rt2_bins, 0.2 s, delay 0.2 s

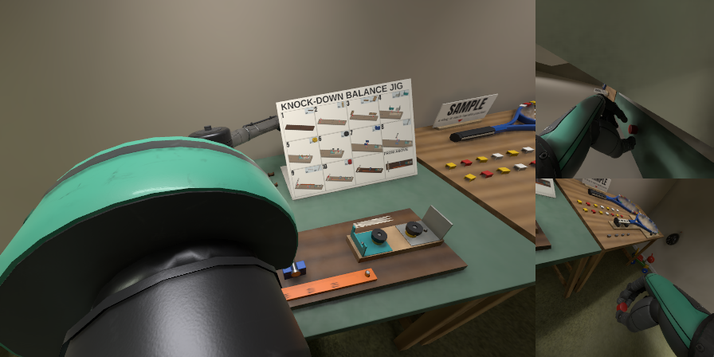R 435 -158 153, 0 0 -100, 98 18 0, 10, tips 15 33 124, 24 57 126, 6 59 125, -10 41 61, -21 40 55. L 547 636 26, 50 24 -83, -68 70 -21, 17, tips 15 -24 124, 15 -69 125, 6 -43 74, -10 -40 66, -21 -39 60. Base. Head 66 36. Camera 94 80 449, 25 74 -63, 91 -41 -12

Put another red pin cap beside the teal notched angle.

0 128 128 128 128 128 128 255 128 128 128 128 128 128 128 128 128 128 128 128 128 128 128 128 128 126 128 128 128 212 128 128 128 128 128 128 128 128 128 128 128 128 128 128 128 128 128 128 128 128
